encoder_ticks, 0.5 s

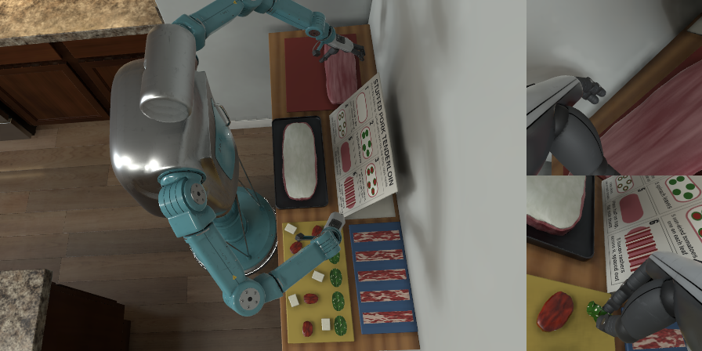R joints 30 53 -50 93 76 -44 -34, 430 -251 910, 0 0 -100, 57 82 0, 0, tips 15 34 124, 17 48 125, 6 43 73. L joints 78 48 -116 59 93 -17 12, 578 408 931, 0 0 -100, -99 10 0, 96, tips 15 32 111, 21 -125 112, 4 -125 113. Torso joints 452. Base. Camera 288 -636 2367, -4 39 -92, 99 -11 -9
2384,2645,1474,3109,2907,1544,1662,0,15,34,124,17,48,125,6,43,73,2937,2589,725,2720,3105,1853,2181,96,15,32,111,21,-125,112,4,-125,113,452,0,0,2048

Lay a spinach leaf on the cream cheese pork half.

2388,2653,1478,3121,2909,1535,1671,1,16,46,121,19,39,121,6,43,67,2937,2589,726,2720,3105,1853,2181,96,14,32,110,21,-125,112,4,-125,113,452,0,0,2048
